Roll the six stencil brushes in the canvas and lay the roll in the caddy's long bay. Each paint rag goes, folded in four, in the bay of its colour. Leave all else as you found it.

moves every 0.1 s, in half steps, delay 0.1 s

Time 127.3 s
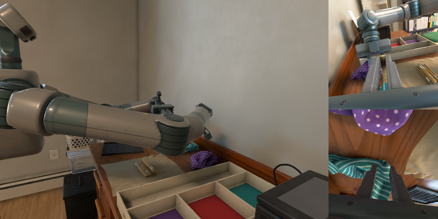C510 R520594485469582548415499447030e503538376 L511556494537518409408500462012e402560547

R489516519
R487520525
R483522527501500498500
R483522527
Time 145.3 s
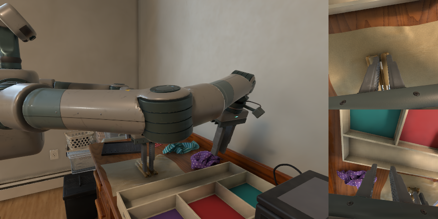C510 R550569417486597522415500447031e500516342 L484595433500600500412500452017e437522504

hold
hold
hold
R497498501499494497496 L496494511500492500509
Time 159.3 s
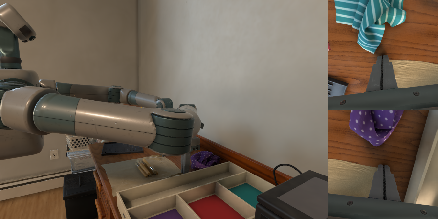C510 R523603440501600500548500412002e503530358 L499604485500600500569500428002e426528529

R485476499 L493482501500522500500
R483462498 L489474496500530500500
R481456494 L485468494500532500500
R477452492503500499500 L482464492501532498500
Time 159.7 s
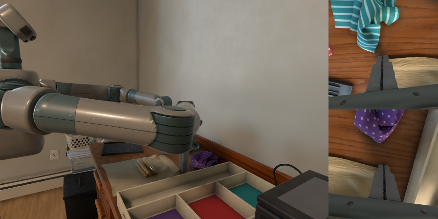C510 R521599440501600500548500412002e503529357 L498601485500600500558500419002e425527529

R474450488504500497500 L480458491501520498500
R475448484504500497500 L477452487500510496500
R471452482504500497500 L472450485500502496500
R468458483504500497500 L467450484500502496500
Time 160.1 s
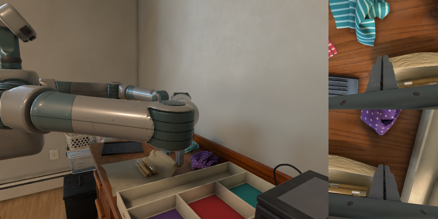C510 R517590438502600503548501412002e503525353 L494593482503600500548499413002e424523532

R464466483504500497500e496494486 L463456484500500496500e488470518
R462472482504500497500e494488474 L460462482500500496500
R458474477505500496500 L456468480501500494500
R454474475505500496500 L452470478499500493500
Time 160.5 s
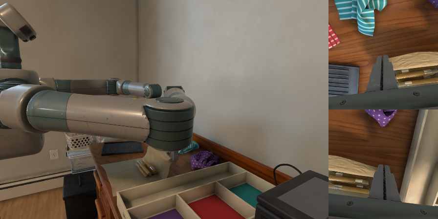C510 R510584434504600505548503412002e502523347 L488585479506600501548498413002e422517536

R453478474505500496500 L449474477499500493500
R452484476504500497500 L449478477500500496500
R453490477504500497500 L450486475500500496500
R453496477504500497500 L451492473500500496500
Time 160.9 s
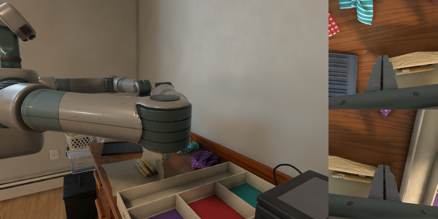C510 R502581430507599509548504413002e500521340 L479581475511599501548495413002e418514540

R452504476504500497500 L451500473500500496500
R450514475504500497500 L449506472500500496500
R450518475504500497500 L448514474500500496500
R452522476504500497500 L450520475500502496500
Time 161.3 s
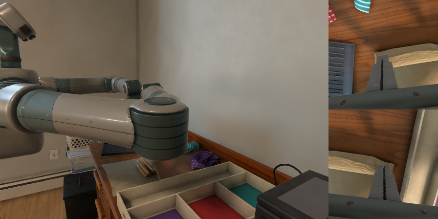C510 R493583425510599512548506413002e497522333 L470581469515599501548494413002e417514542

R455524478 L453524477500502496500
R460526481503500499500 L455526478500500496500
R466530483504500497500 L459532480500500496500
R469536485504500497500 L462536482500500496500e503522499
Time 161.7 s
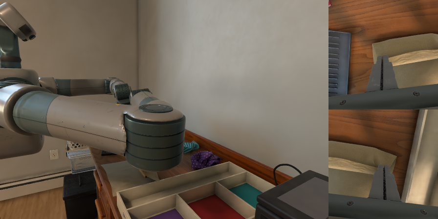C510 R485588421511598514548507413002e495525329 L462587465518598501548492413002e417517542

R473536487504500497500 L470538484500500496500e504520497
R474536488e494512485 L476538489
R480528491503500499500 L482532492499500497500
R487520495 L487524495
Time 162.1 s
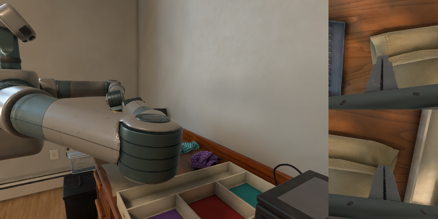C510 R481595419512598516548508413002e494528326 L457594462520598501548491413002e417521541

R492510498
L496504500
hold
hold
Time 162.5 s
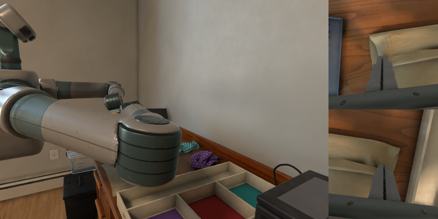C510 R481596418512598517548509413002e493528325 L457595462521598501548491413002e417523541

hold
R500504500 L497504501
R501508498 L499510502
R503516499498500499500 L501516503502502501500
R504520497497500501500 L503520504501502503500
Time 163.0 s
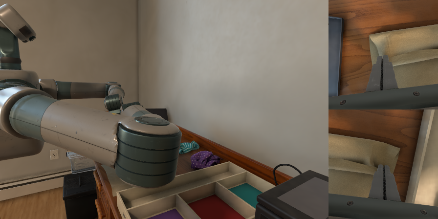C510 R481598418512598516548509413002e493529325 L457597462521598501547491412002e417524541

R504522500 L504522505
R506520501497500501500 L505522507501500503500
R509518505497500501500 L507518508501500503500
R512516507497500501500 L510514508501500503500
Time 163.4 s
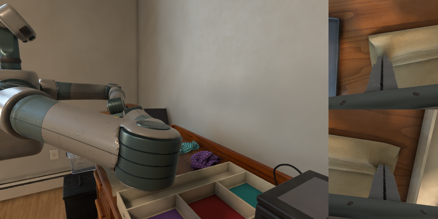C510 R482601419511598515548508413002e493531326 L458601463519598501547492412002e417526541

R516510509497500501500 L513508509
R518504510 L515504510
R518504510 L517502511500500500500
R516502509 L513502509
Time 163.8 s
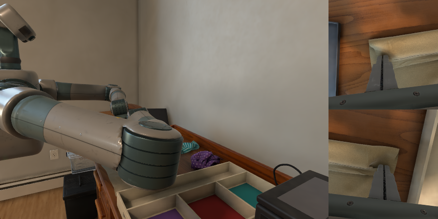C510 R485603420510598514548507413002e494531328 L461603464518598501547492412002e417527541

R511502506 L510502508
hold
hold
hold
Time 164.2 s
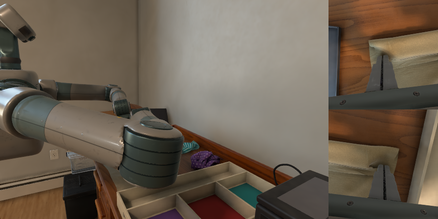C510 R487603421510598514548507413002e495531329 L462603465518598501547492412002e417528541

hold
R500500500500500500514 L499496502500500500515
R500496500 L499494502500500500514
L499494502
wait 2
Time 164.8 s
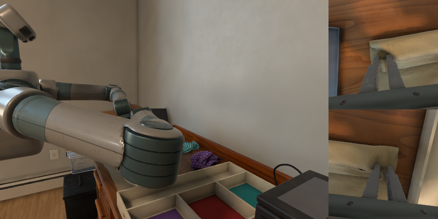C510 R487602421510599514548508413016e495531328 L463602465517598501547492412017e417527542

hold
hold
hold
hold
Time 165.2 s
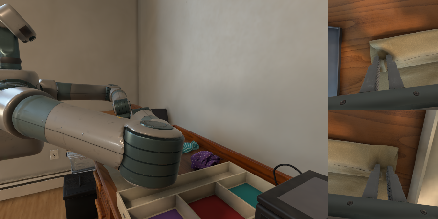C510 R487602421510599514548507413016e495531328 L463602465517598501547492412016e417527542

hold
hold
R497486501 L497478501
R496474500 L496456503
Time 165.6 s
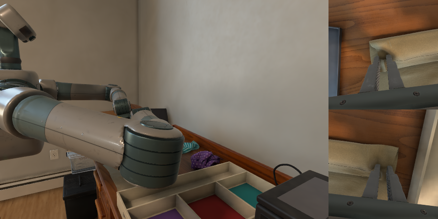C510 R487602421510599514548507413016e495531328 L463601465517598501547492412016e417527542

R496458498 L496444503502506501500
R498450499 L497450501502514501500
R500444500 L498464499504526502500
R504446497499500502500e501486503 L501478498503536504500e500476500
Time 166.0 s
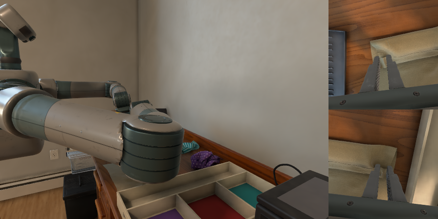C510 R487594421510598514548508413016e495527328 L462592465517599501540494409016e417521542

R513450493499500506500e498472492 L505486496504542505500
R523458487498498508500 L506488494504546505500
R534460480498498508500 L507490492504546505500
R541464475498500508500 L508492490503546504500
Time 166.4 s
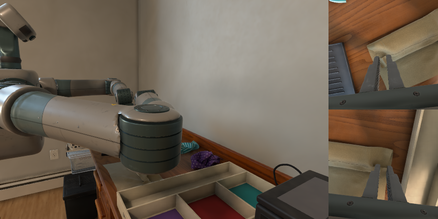C510 R491586419506599513549509413016e494523325 L464590464514599499513497401016e418517541

R552464472500500509500 L508492489503546504500
R558468468500500509500 L509490487504546505500
R563470464500500509500 L509490484504546505500
R567470461498500508500 L510492482504544505500
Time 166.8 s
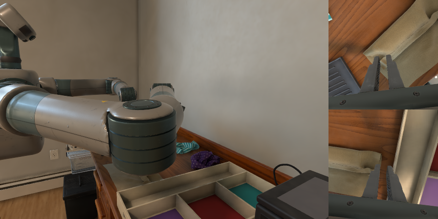C510 R500580414501599513548511413016e492521321 L466589462511599498487499401016e419516539

R567472461498500508500 L512494482503544504500
R564476462498500508500 L514496483503544504500
R561478463499500506500 L516498479503546504500
R558478466498500504500 L518498476504546505500
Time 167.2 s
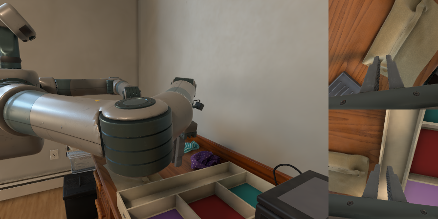C510 R514575406494599512547514413016e490520318 L469588458506600497456500410016e423516534

R555478466 L521496475504546505500
R557480467 L522496473505546503500
R556482465e499490502 L523496471504546502500
R555482466 L522496469504544502500
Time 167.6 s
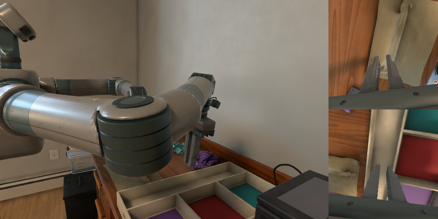C510 R525572400493599512547514413016e490519318 L473588453503600499432501427016e427516527

R551484466 L521496470503540504500
R545486472 L520498472503536504500e522496455
R535490478 L516500479504528502500
R526492487 L511500483502520501500
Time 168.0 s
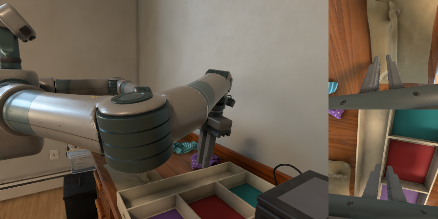C510 R534570394493599512547514413016e490517318 L477588448500600500416500445016e431515519

R513494493 L505498491500512500500
hold
hold
R497498501500500500500
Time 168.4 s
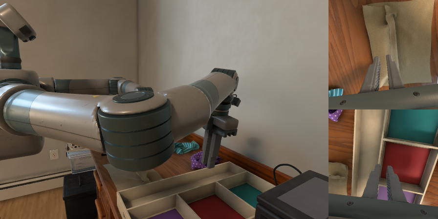C510 R536569393493599512547513413016e490517318 L478588447500600500414500450016e432515518

hold
hold
hold
L502506501501500498540
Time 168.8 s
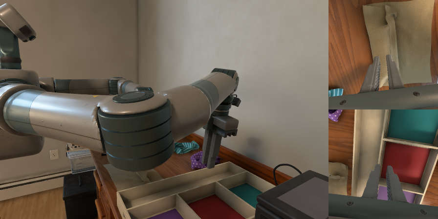C510 R536569393493599512547514413016e490517318 L478588447500600500414500450016e432515518

L504512502501500498540
L504516500500500500540
L504516502500502500540
L502510501500502500535
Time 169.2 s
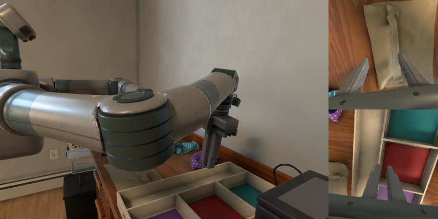C510 R536569393493599512547514413016e490517318 L480590447500600500414500450097e432517517

hold
hold
hold
L497512501
L497526501
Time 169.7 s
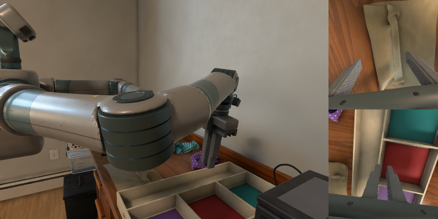C510 R536569393493599512547514413016e490517318 L480591447500600501413500450105e432517517

L497544501
L499550502
L497548501
L499536502
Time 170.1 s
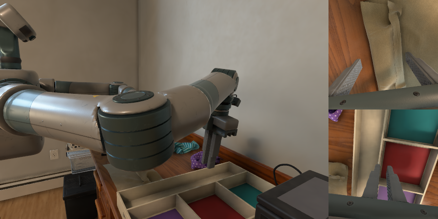C510 R536569393493599512547514413016e490517318 L480600447500600501413500450105e432523517

L497520501
hold
hold
hold
L497498501500500500497
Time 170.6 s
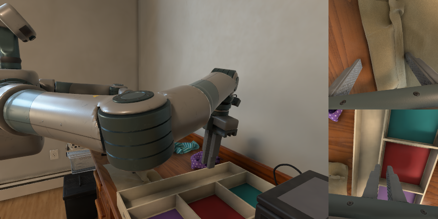C510 R536569393493599512547514413016e490517318 L480603447500600501413500450105e432525517

L497498501500500500496
L497498501500500500497
hold
L498498499498500499497
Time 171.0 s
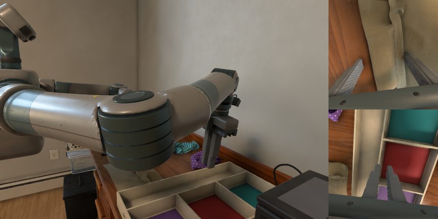C510 R536569393493599512547514413016e490517318 L480603447500600501413500450099e432525517

hold
L497498501500500500497
hold
L497498501500500500497
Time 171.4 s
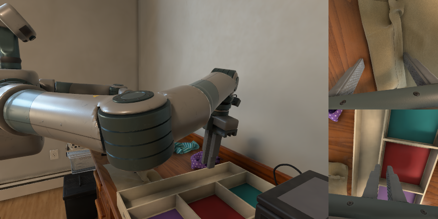C510 R536569393493599512547514413016e490517318 L480603447500600500413500450093e432525517

hold
L497498501500500500497
hold
L497498501501500498497
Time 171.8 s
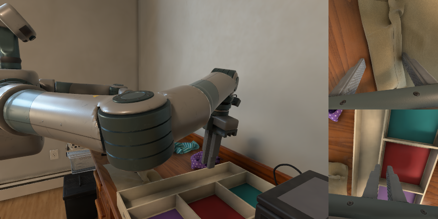C510 R536569393493599512547514413016e490517318 L480603447500600500413500450087e432525517

hold
L497500501500500500497
hold
L498498499500500500497
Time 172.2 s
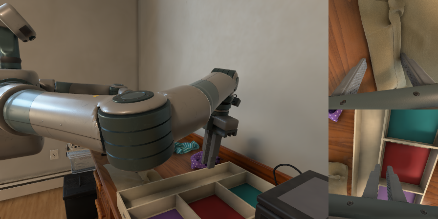C510 R536569393493599512547514413016e490517318 L480603447500600500413500450081e432525517

hold
L497498501500500500497
hold
L499498502500500500497
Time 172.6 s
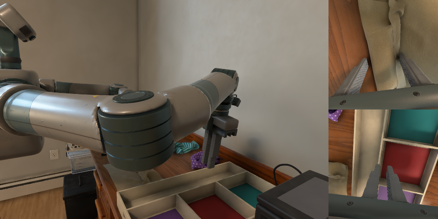C510 R536569393493599512547514413016e490517318 L480603447500600501413500450075e432525517

hold
L498498499500500500497
hold
L497498501498500499497
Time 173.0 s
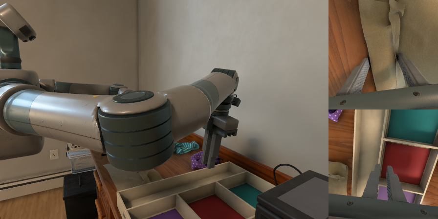C510 R536569393493599512547514413016e490517318 L480603447499600501413500450069e432525516

L497498501
L497498501501500498497
hold
L497500501500500500497
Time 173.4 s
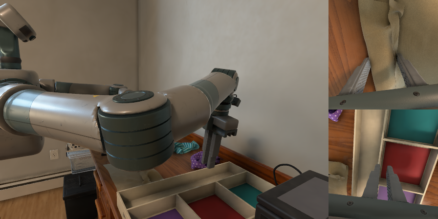C510 R536569393493599512547514413016e490517318 L480603447500600500413500450063e432525517

hold
L497500501500500500497
hold
L497498501500500500497
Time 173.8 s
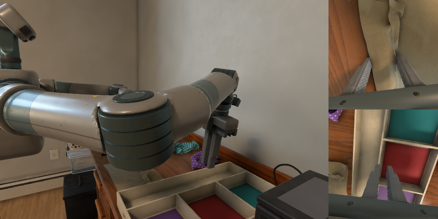C510 R536569393493599512547514413016e490517318 L480603447500600500413500450058e432525517

hold
hold
L497500501500500500497
hold
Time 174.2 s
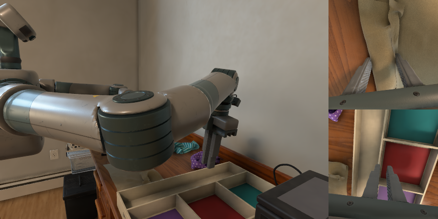C510 R536569393493599512547514413016e490517318 L480603447500600500413500450054e432525517

hold
hold
hold
hold
hold
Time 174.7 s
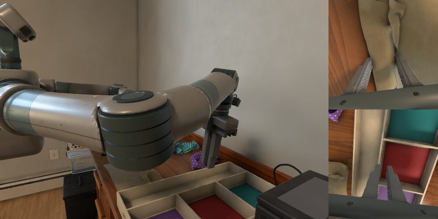C510 R536569393493599512547514413016e490517318 L480603447500600500413500450054e432525517

hold
L498498499500500500497
L498498499500500500496
L498498499500500500508
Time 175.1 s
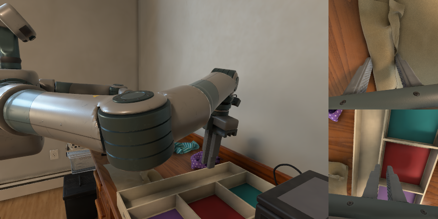C510 R536569393493599512547514413016e490517318 L480603447500600500413500450053e432525517

L497498501
hold
hold
hold
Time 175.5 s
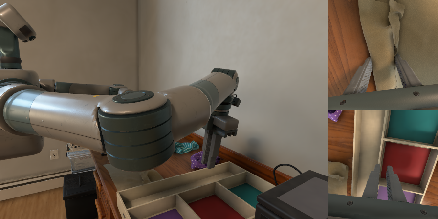C510 R536569393493599512547514413016e490517318 L480603447500600500413500450054e432525517

L497498501501500498507
L497498501502500496500
L498496499504500493500
L496494498507500488500e501486498
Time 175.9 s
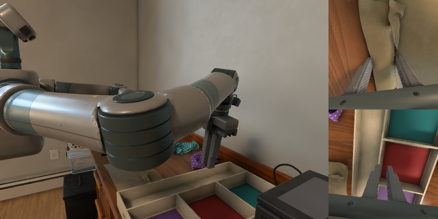C510 R536569393493599512547514413016e490517318 L480603447501600501413501450053e432525517

L496492498507500483500
L496492500511500481500
L497492501512500479500
L497490501513500477500
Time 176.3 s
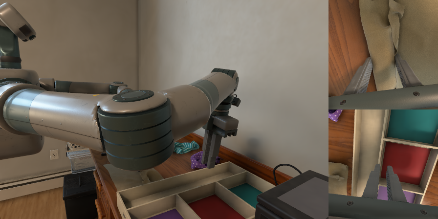C510 R536569393493599512547514413016e490517318 L480602447513599508414515451053e432521516

L499490502513500477500
L499490502513500477500e506478485
L502490501513500477500
L501490503514500478500
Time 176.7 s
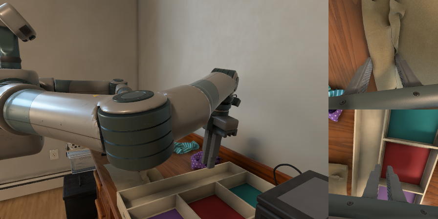C510 R536569393493599512547514413016e490517318 L480600447528595516418532453053e433517514

L503490504514500478500
L504490505513500477500
L504490505513500477500
L504492505512500479500
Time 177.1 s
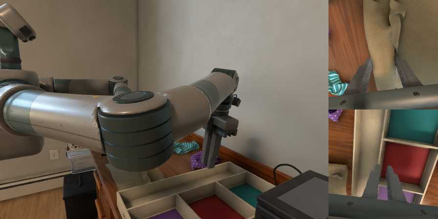C510 R536569393493599512547514413016e490517318 L481599448541588523423547456053e434515511

L504492505512500482500
L503494504508500486500
L501494503506500489500
L501496503
